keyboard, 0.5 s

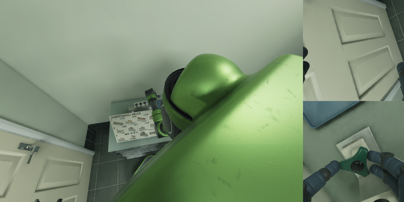R 2 895 622, 0 100 0, -17 1 -99, 41, tips 0 -28 145, 12 28 147, -12 32 146. L -571 806 -163, -65 71 28, 65 71 -27, 126, tips 0 75 145, 12 -74 147, -12 -74 147. Base. Head -52 55. Camera 1014, 0 82 57, 100 0 0

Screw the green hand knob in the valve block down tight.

R> q1 x19 thumb 0 10 -2 index 0 -10 -2 middle 0 -10 -1
